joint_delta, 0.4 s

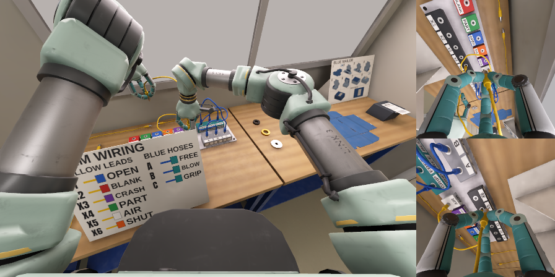R joints 99 -1 -97 66 -111 97 73, 562 84 169, 7 8 -99, -81 59 -1, 7, tips 0 -13 143, 9 5 143, -10 5 142. L joints 121 -13 130 60 32 91 -30, 654 262 279, 17 -12 -98, 84 53 9, 7, tips 0 13 144, 10 -5 143, -10 -5 143. Torso joints 392. Base. Head 0 46. Camera 109 1 577, 69 0 -72, 0 -100 0

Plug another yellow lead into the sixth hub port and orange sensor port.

R431480482458457420520512t500525483i474482477m525481477 L498500499505504496497516t500474482i473519475m528520474 B500500500
